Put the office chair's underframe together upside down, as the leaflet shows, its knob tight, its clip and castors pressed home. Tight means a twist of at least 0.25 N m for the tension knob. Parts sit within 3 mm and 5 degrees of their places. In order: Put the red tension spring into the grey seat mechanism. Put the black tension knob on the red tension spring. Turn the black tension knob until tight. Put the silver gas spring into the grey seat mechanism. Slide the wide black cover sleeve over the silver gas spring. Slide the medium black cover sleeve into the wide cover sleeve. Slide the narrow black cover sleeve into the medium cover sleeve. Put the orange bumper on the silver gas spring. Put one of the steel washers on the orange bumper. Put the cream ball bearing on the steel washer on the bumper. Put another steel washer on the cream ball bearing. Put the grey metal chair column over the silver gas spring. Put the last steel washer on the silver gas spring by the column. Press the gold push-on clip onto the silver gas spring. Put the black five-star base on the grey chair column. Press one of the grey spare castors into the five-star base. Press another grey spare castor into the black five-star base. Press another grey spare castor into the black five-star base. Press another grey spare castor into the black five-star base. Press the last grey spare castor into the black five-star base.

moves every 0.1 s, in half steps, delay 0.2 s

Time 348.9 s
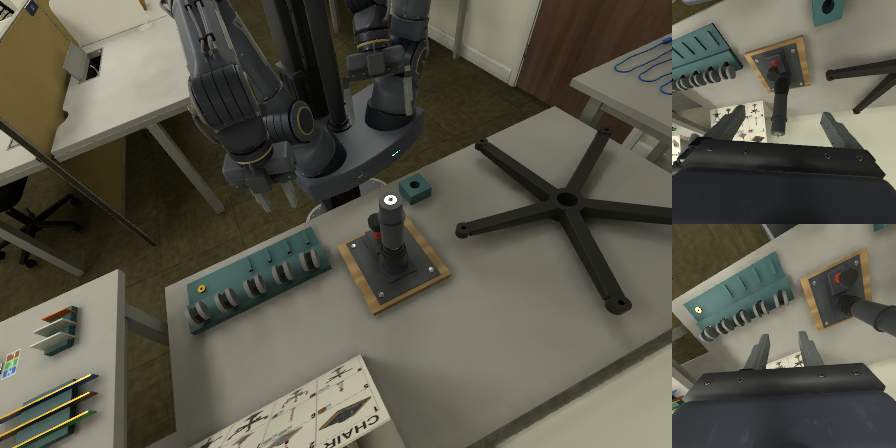C553 R447608345501600500600499508041e425531418 L504602394501585448600500503110e545531488

R413542498500488502500
R415544499500490502500
R417546497500490500500
R417546497500490500497
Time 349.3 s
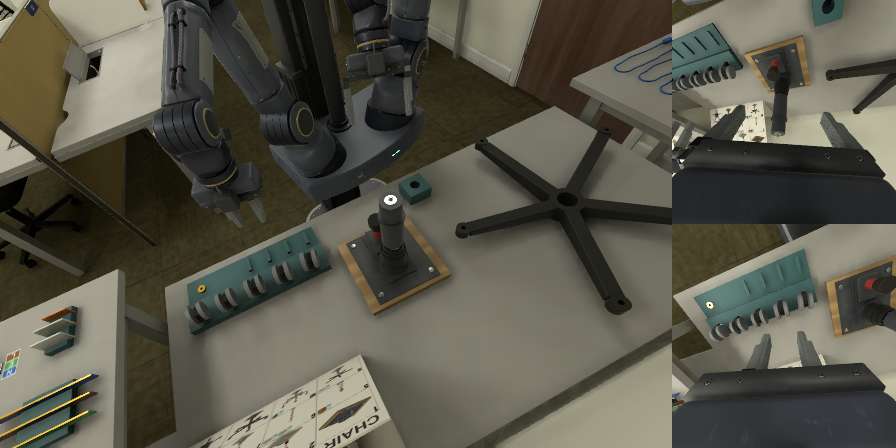C553 R430616345500600500599500516039e426531419 L504602394501585447600500503110e545531488

R415546499500488502500
R417544499500488502500
R417544497500490502508
R418544495498490500500
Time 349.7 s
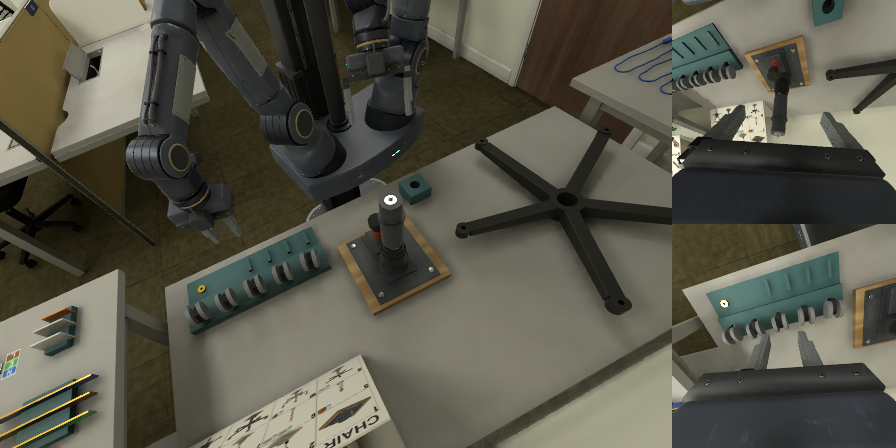C553 R409628344500600501597500525039e424532411 L504602394501585447600500503110e545531488

R420544495498488500500
R421542498500490502500
R419544497500490502497
R420546495500490502500
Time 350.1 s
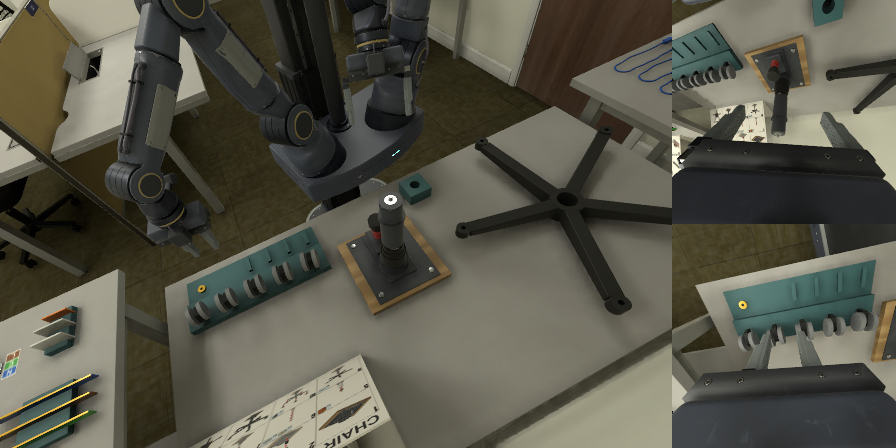C553 R392638343501600500595499532037e419535402 L504602394501585447600500503110e545531488

R428550495500490502500
R434554494500492502500e456534462
R454556494498494500500
R469560494
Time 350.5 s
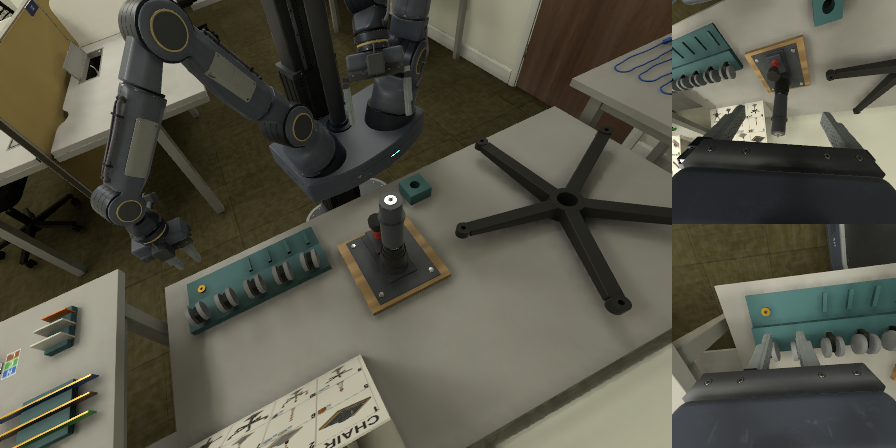C553 R376649342500600501592500539034e411542392 L503602394501585447600500503110e545531488

R483560493
R487562494
R487560494
R489558496
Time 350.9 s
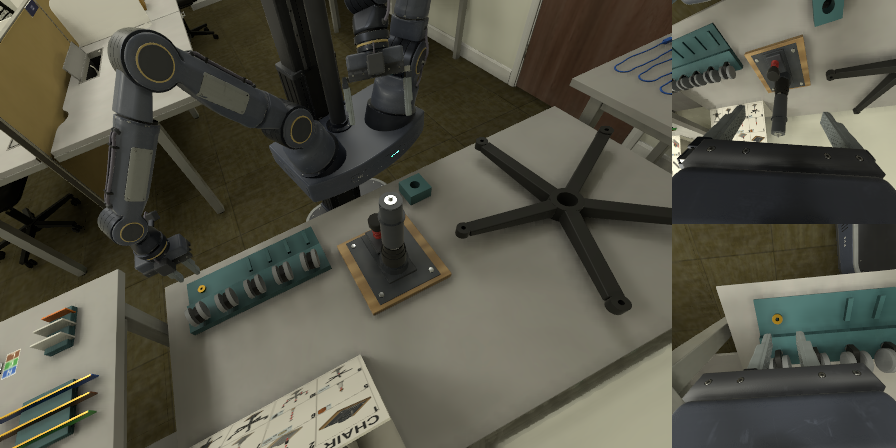C553 R370662340500600500591500540034e404549385 L504602394501585447600500503110e545531488

R490544498
R492528501
R496512501
hold
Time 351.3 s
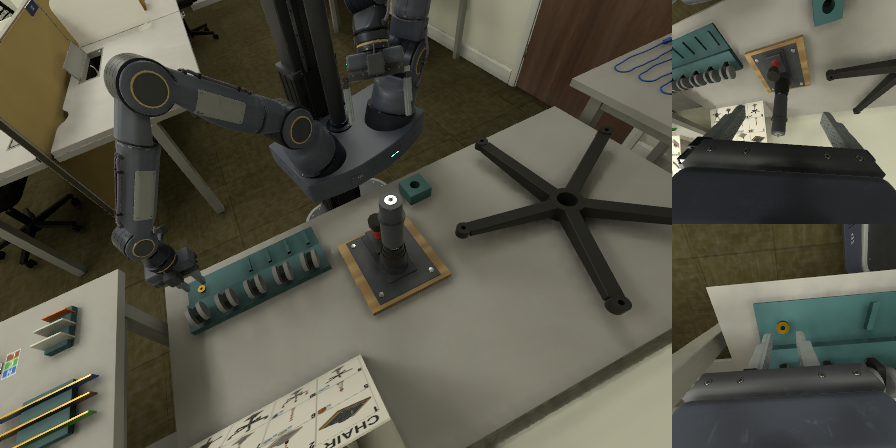C553 R368673339500600500591500540034e399555380 L503602394501585448600500503110e545531488

hold
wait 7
R502504502
R501512504
R501518504
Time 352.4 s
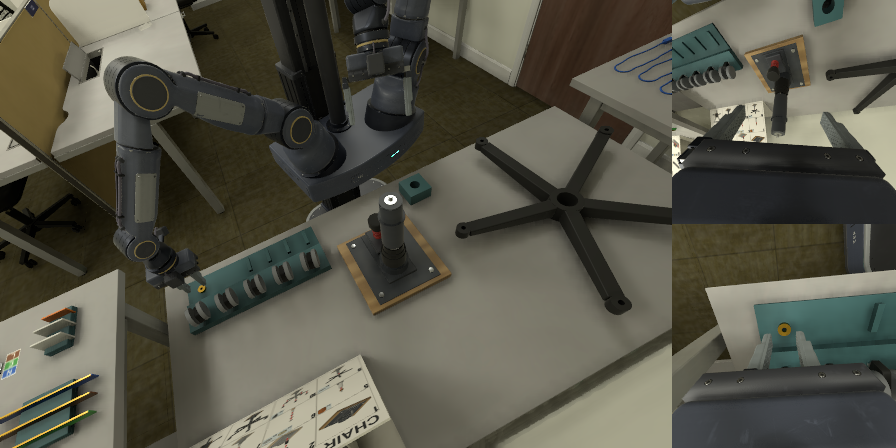C553 R368673339500600500591500540034e399555380 L503602394501585448600500503110e545531488

R499518504
R500520502
R500518502
R500512502
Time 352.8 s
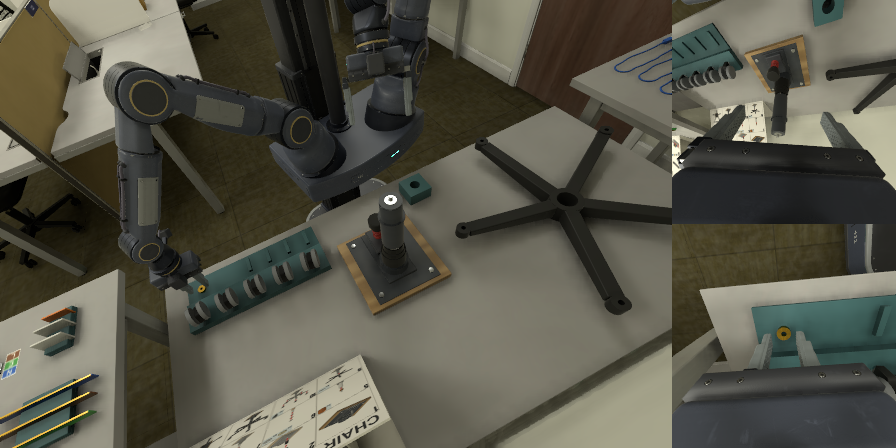C553 R368677340500600500592500540034e398558378 L503602394501585448600500503110e545531488

R500506502
R502502502
hold
hold
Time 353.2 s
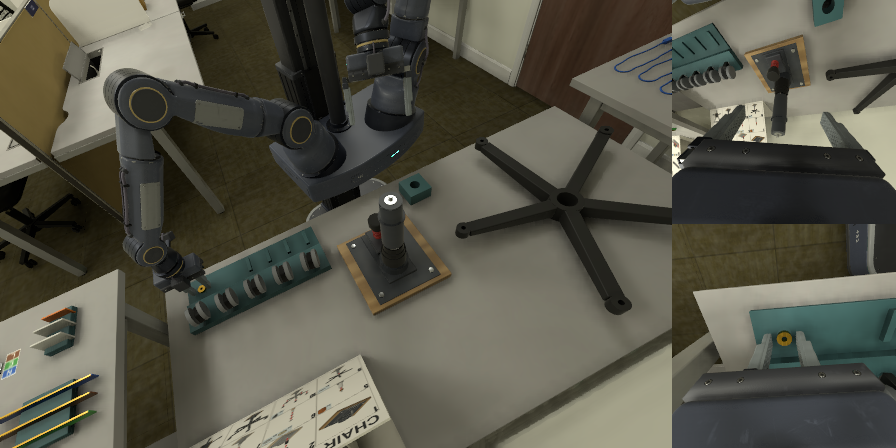C553 R368680340500600500591500540034e397559378 L503602394501585448600500503110e545531488

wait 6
R500498500500500500497
R500498500500500500508
hold
hold
hold
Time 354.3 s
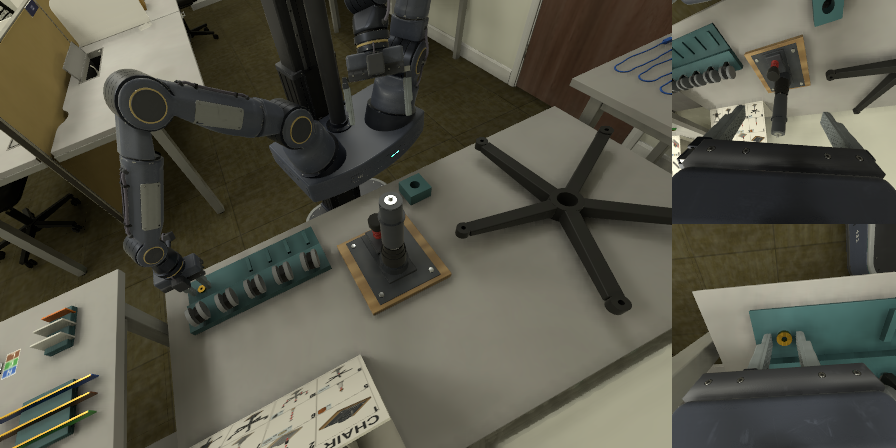C553 R368680340500600500591500540034e397559378 L503602394501585448600500503110e545531488

R502498502500500500497
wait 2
R500498502500500500496
R500498502500500500508
R500500500500500500497
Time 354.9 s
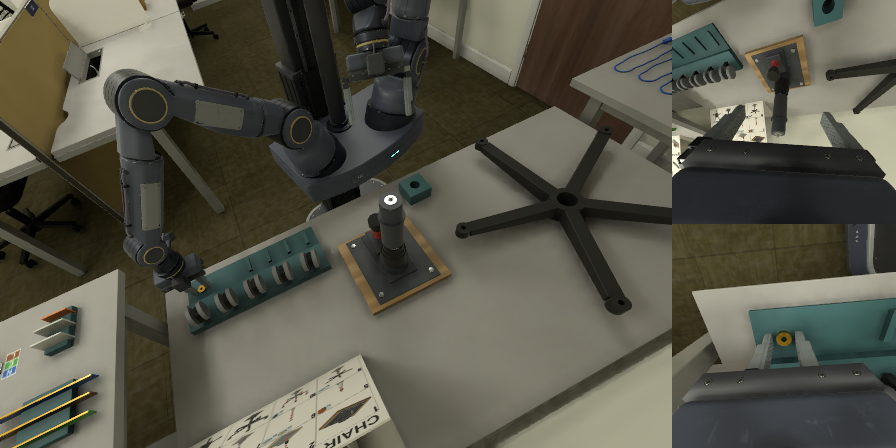C553 R368680340500600500591500540028e397559378 L503602394501585448600500503110e545531488

hold
R502498502
hold
hold
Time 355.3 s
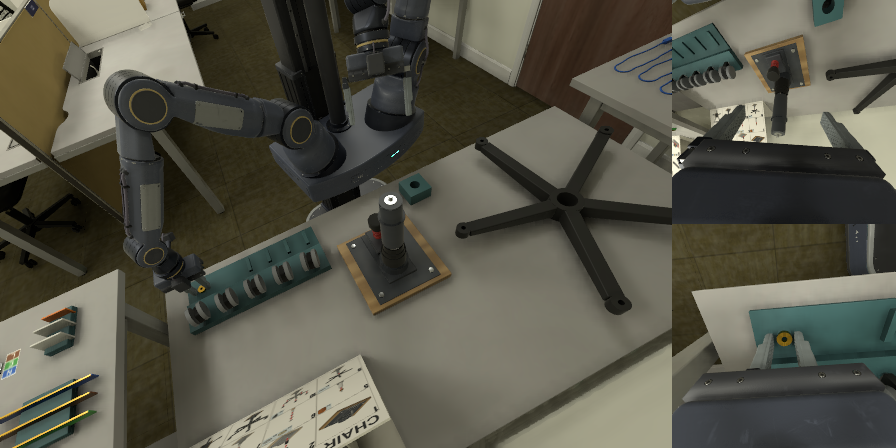C553 R368680340500600500591500540030e397559378 L503602394501585448600500503110e545531488

R500498500500500500497
hold
R502498502500500502497
R502498502
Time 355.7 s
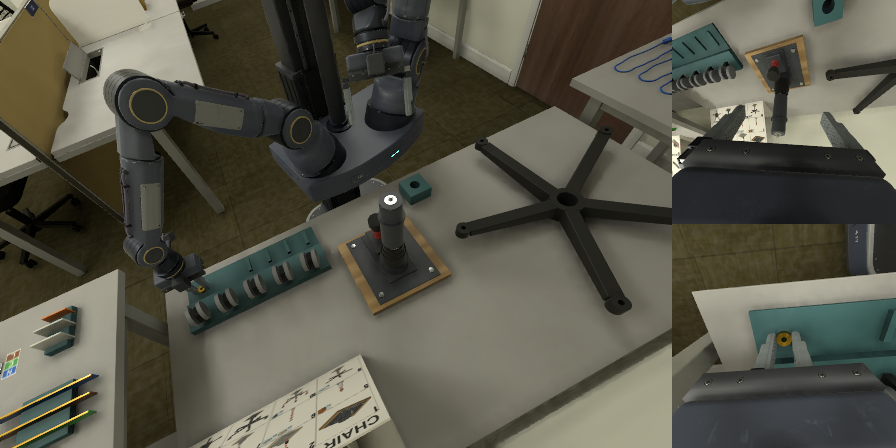C553 R368680340500600500591499540022e397559377 L503602394501585448600500503110e545531488

hold
hold
hold
hold
hold
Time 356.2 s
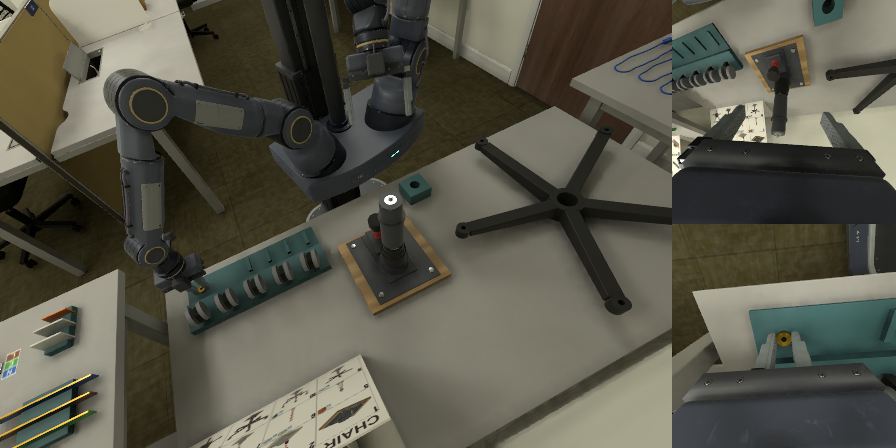C553 R368680340500600500591500540021e397559377 L503602394501585448600500503110e545531488

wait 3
R500476502
R502452502
R502428502
R504414501
R512406502500502498500
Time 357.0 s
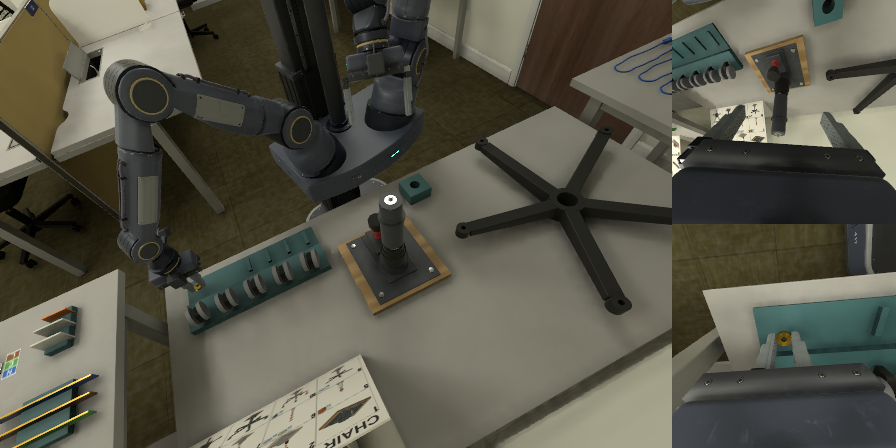C553 R368671340499600500591500540021e400554381 L503602394501585448600500503110e545531488

R524410502
R540420501500504500500
R557430502500508500500
R573440503500510500500
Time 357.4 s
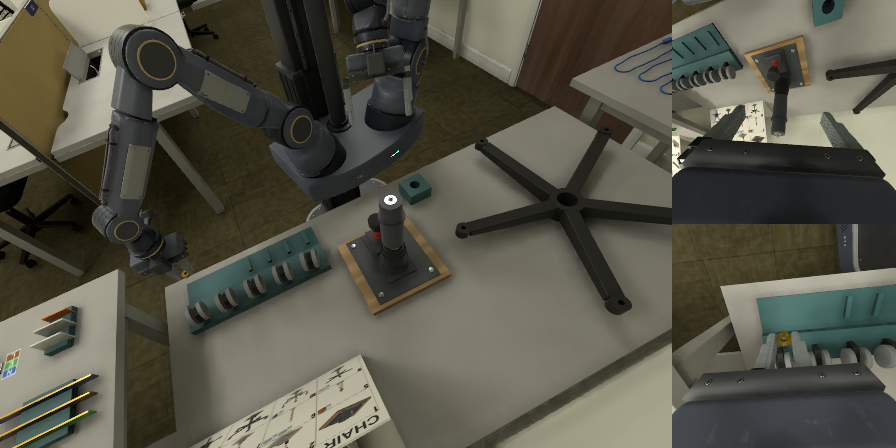C553 R373652340500600500592500539021e409544389 L503602394501585448600500503110e545531488

R583450503500510500500
R585454503500508500500
R584456505500508498500
R586456506500510498500
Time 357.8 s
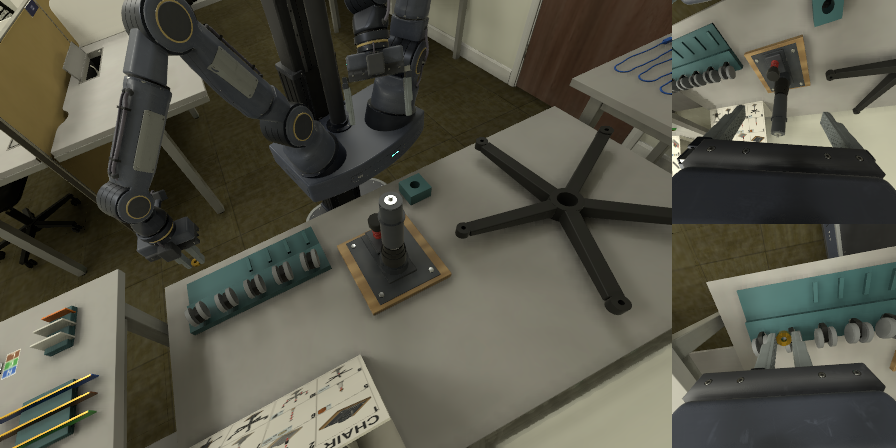C553 R390641340499600500595501532021e417537398 L504602394501585448600500503110e545531488

R586458506500510500500
R585456503500510500500
R585454503500510498500
R585452503500510498500
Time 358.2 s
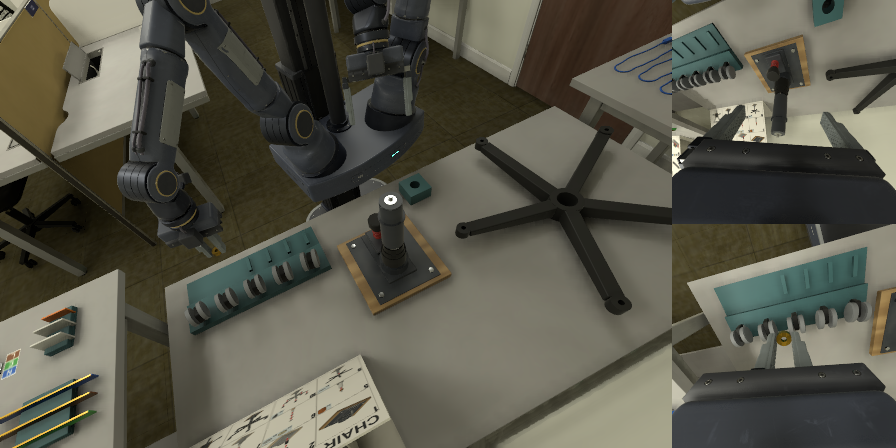C553 R408632340499600500597501525021e422533407 L504602394501585448600500503110e544531488

R583450501500510500500
R583452501500510500500
R583456501500510498500
R585456501500510498500
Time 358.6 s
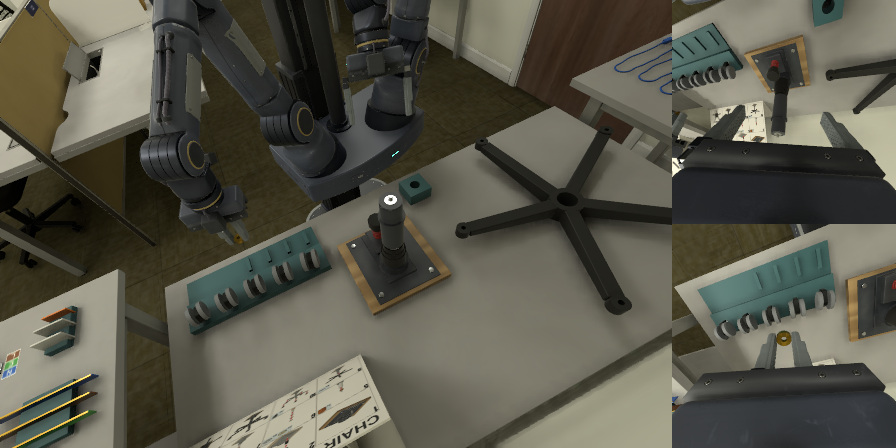C553 R426621340499600500598501517021e423532413 L504602394501585448600500503110e545531488

R583456503500510500500
R583454503500510500500
R584452505500510498500
R586456506500510498500
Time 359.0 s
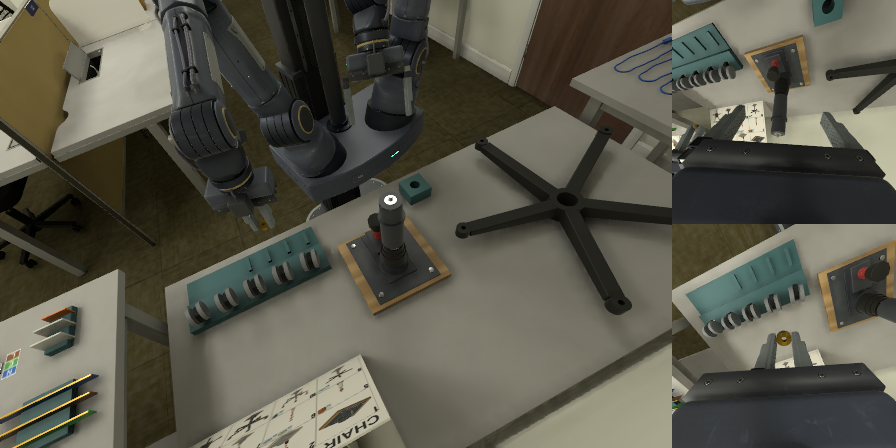C553 R444612340499600500600501510021e422532413 L504602394501585448600500503110e545531488

R588462506500510500500
R586472506500508500500
R584480507500508498500
R580486508500508498500
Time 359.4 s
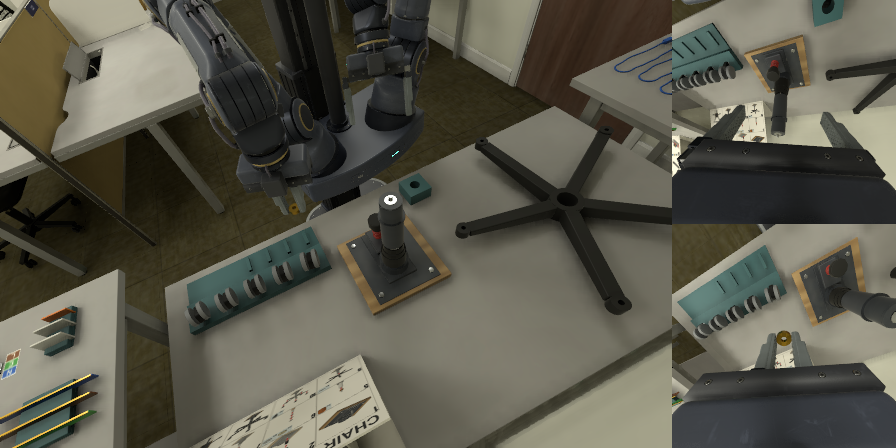C553 R463604341499600500600501503021e421534406 L504602394501585447600500503110e545531488

R575492510500508500500
R575496512500508500500e505518440
R577498510500506498500
R575500510500506498500
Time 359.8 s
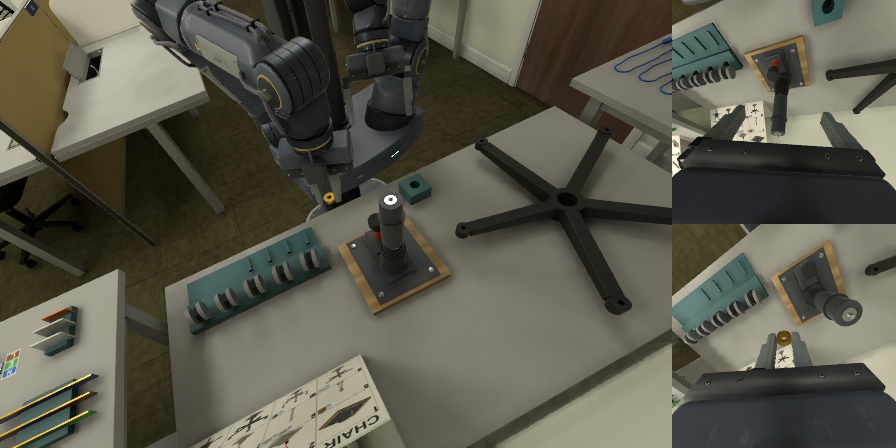C553 R480602343499600500600501497021e422537394 L504602394501585447600500503110e545531488

R577500510500506500500
R577498510500508500500
R572502509500508500500
R548514507
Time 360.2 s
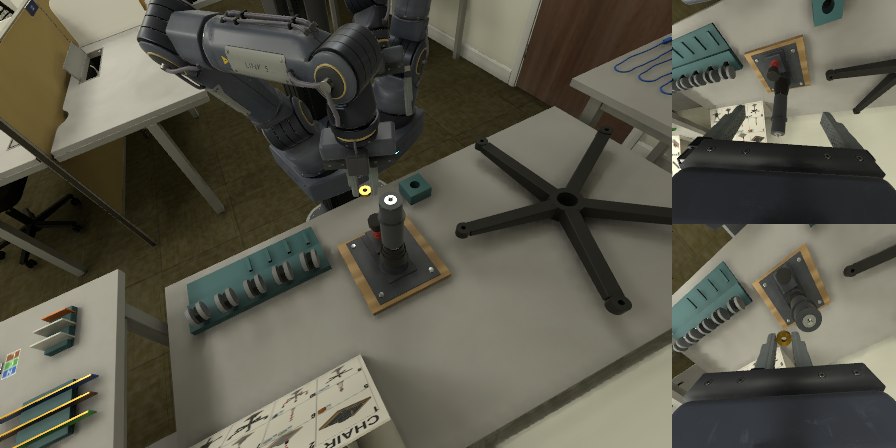C553 R497602344499600501600501491021e428541381 L504602394501585447600500503110e545531488

R526526505
R508524503
R502516502498500498500
hold
